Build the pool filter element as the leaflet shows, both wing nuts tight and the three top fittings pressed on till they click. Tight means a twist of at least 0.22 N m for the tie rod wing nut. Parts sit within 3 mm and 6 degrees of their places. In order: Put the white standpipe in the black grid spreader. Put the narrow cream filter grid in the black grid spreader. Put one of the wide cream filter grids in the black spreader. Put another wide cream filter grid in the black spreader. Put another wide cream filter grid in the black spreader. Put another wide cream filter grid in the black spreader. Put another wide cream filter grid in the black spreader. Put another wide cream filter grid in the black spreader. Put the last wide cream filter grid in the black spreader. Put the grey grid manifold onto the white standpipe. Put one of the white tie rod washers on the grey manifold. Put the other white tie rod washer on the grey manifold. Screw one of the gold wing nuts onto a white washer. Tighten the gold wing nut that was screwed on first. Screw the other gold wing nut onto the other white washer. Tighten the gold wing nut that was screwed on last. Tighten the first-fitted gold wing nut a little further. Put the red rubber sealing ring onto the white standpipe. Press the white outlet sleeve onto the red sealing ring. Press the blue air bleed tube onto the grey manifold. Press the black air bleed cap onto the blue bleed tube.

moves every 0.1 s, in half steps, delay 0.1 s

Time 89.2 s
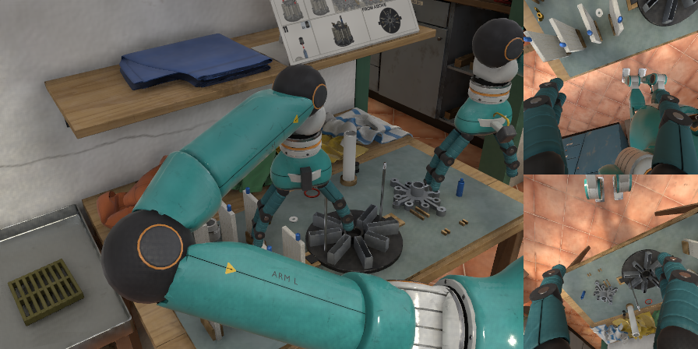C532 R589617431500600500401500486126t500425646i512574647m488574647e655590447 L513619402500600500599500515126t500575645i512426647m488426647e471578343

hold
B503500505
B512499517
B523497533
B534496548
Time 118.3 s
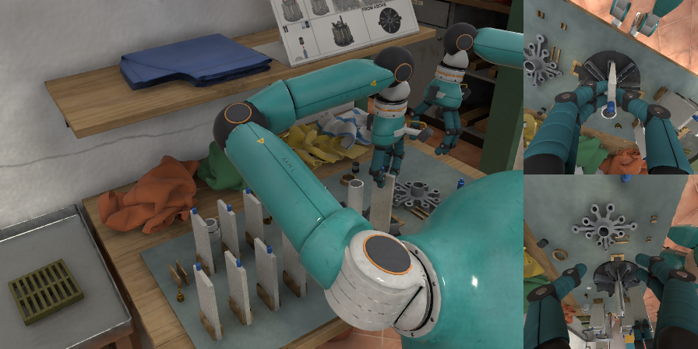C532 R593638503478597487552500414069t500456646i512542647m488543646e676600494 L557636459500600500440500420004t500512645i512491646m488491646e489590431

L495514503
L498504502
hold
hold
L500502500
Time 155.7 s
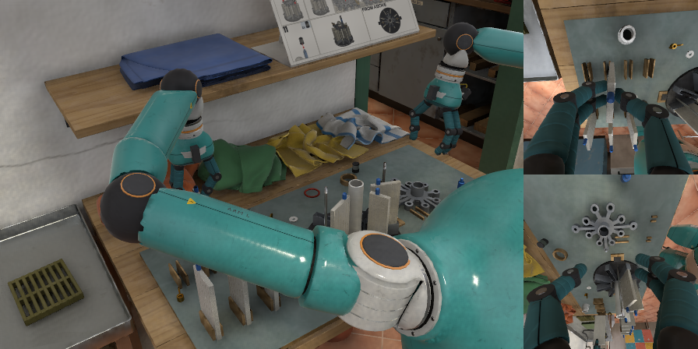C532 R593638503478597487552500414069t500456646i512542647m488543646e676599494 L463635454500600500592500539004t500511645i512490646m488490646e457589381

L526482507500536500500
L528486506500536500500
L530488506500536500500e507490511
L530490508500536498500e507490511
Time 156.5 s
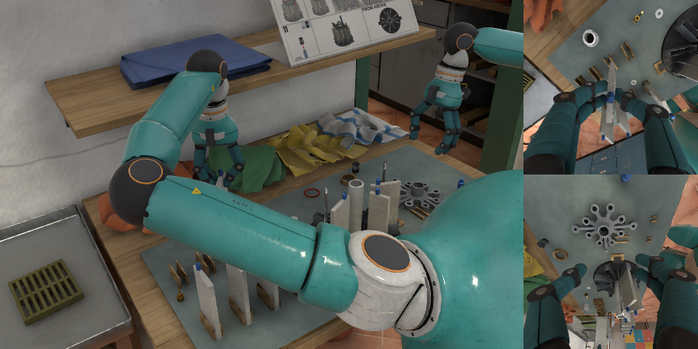C532 R593638503478597487552500414069t500456646i512542647m488543646e676599494 L476629457500600500599500484004t500511645i512490646m488490646e459587386

L532498507500538500500
L532498507500536500500
L530498506500536500500
L530498508500536500500
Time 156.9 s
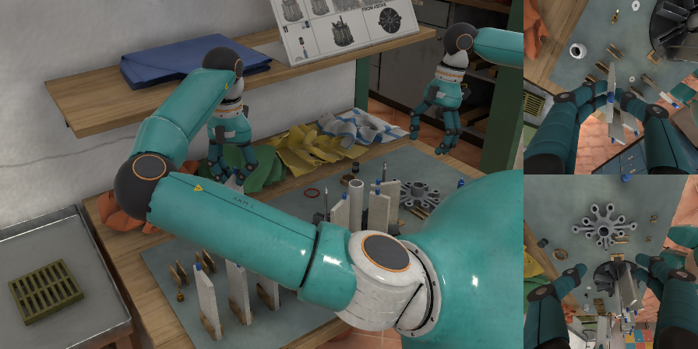C532 R593638503478597487552500414069t500456646i512542647m488543646e676599494 L483629459500600500589500455004t500511645i512490646m488490646e460587390

L530500508500536500500
L530500508500536500500e508496517
L530500508500538500500e508494517
L532498507500536500500
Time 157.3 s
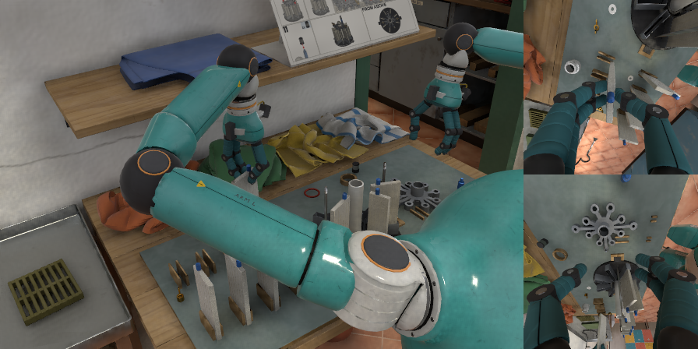C532 R593638503478597487552500414069t500456646i512542647m488543646e676599494 L489629460500600500576500434004t500511645i512490646m488490646e461587393

L532498507500536500500
L532502507500536498500
L530498508500536498500
L534500507500536500500
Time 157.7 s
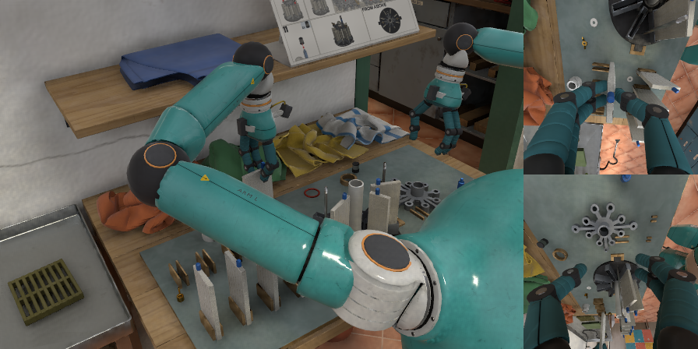C532 R593638503478597487552500414069t500456646i512542647m488543646e676599494 L497629462500600500552500414004t500511645i512490646m488490646e463587398

L541500507500536502500
L553502509500536500500
L566504510502534500500e520494533
L582508509504526501500e525492538
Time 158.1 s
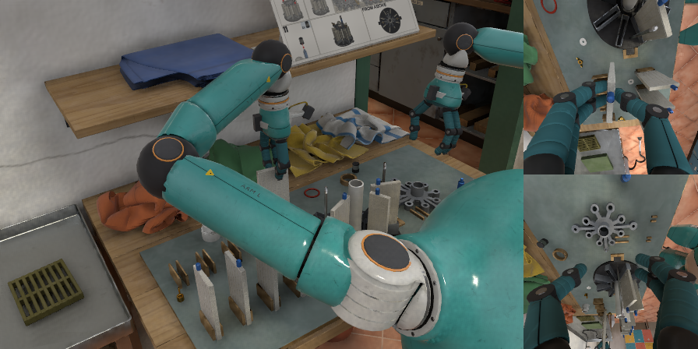C532 R593638503478597487552500414069t500456646i512542647m488543646e676599494 L505629463500600500530500405004t500511645i512490646m488490646e465587403

L587512505504516501500e530494543
L579520505502510500500e528500541
L562524505
L544524505502502500500
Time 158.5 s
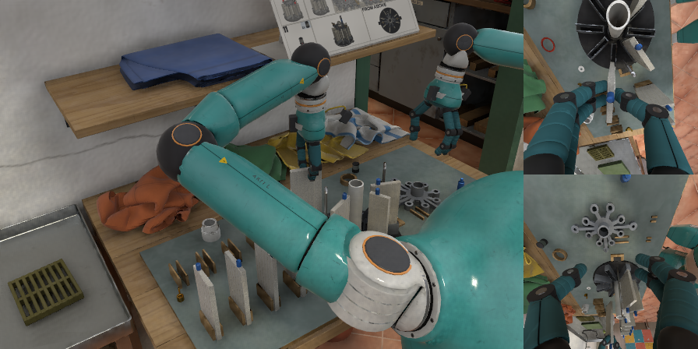C532 R593638503478597487552500414069t500456646i512542647m488543646e676599494 L524632465499600503515503401004t500511645i512490646m488490646e472586413

L528522504
L515512503
hold
hold
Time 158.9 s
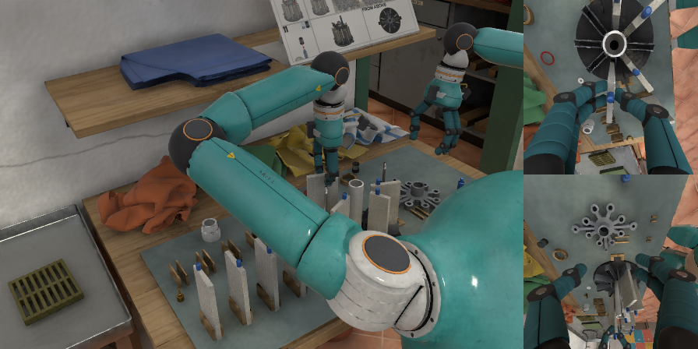C532 R593638503478597487552500414069t500456646i512542647m488543646e676600494 L530636466499600503515503401004t500511645i512490646m488490646e474588416

hold
L502500500
L504504499
L506506501498500500500
L508508500
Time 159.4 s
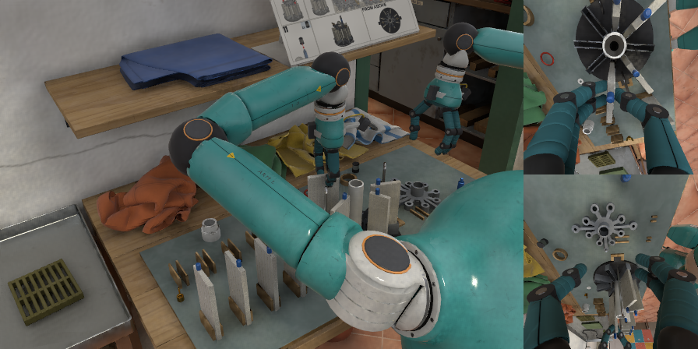C532 R593638503478597487552500414069t500456646i512542647m488543646e676600494 L530636466499600503515503401004t500511645i512490646m488490646e474588416

L508508500
L506510501500498502500
L504512501
L502514500500500500500
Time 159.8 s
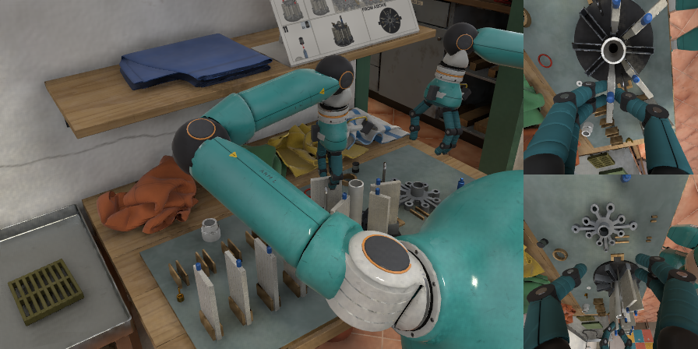C532 R593638503478597487552500414069t500456646i512542647m488543646e676600494 L532638466499600502515503401004t500511645i512490646m488490646e475588417

L500512500
L500514500
L500516500t500477488
hold
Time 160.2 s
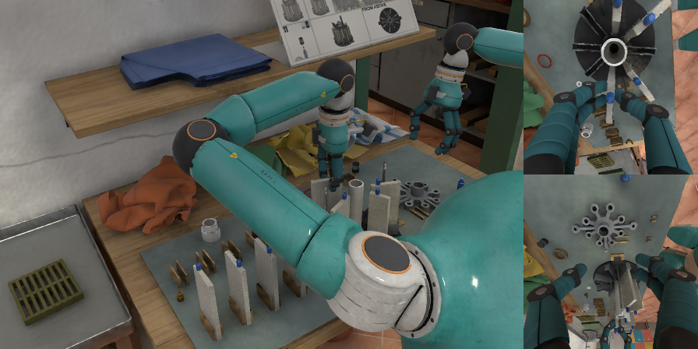C532 R593638502478597487552500414069t500456646i512542647m488543646e676599494 L532640466499600503515503401003t500510645i512490646m488490646e475589418

hold
L500514500
L500510500
L500506498
L500500498
L500494500
L498490500
L498492498
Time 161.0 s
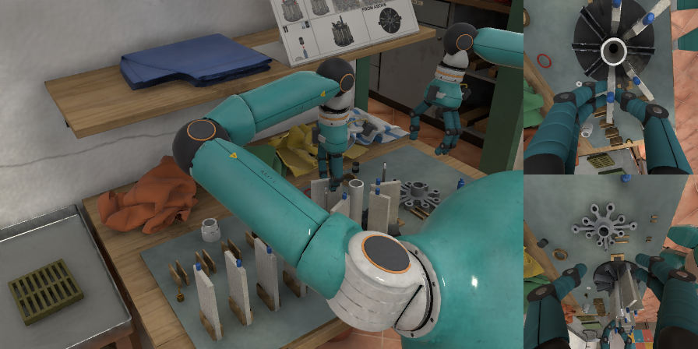C532 R593638503478597487552500414069t500456646i512542647m488543646e676600494 L532639466499600502515503401004t500511645i512490646m488490646e475589417

L496496499
hold
hold
hold
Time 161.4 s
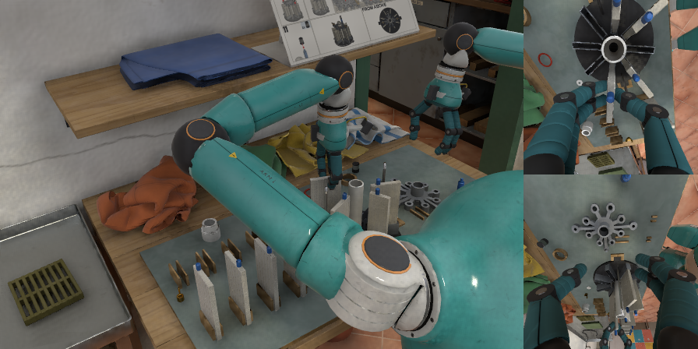C532 R593638503478597487552500414069t500456646i512542647m488543646e676600494 L531638466499600502515503401004t500511645i512490646m488490646e475589417

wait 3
L500502500
L500506500
L500508500500502500500
L502508500
L502508500
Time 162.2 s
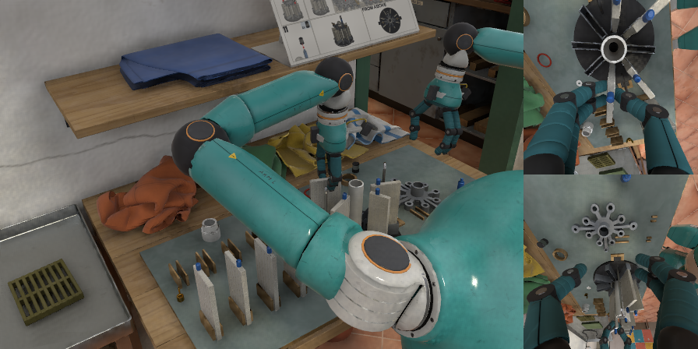C532 R593638503478597487552500414069t500456646i512542647m488543646e676600494 L531639466499600502514503401004t500511645i512490646m488490646e475589417

L500506500
L500504500
hold
hold
